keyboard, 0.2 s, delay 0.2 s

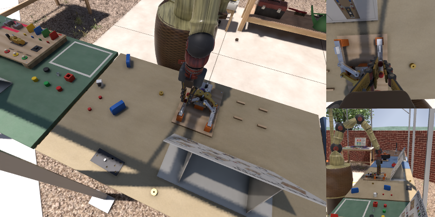R 123 574 432, 0 100 0, -92 0 38, 13. Base. Camera 1501, 3 83 55, 100 -4 0

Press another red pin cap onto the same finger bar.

> r5 s1 x13
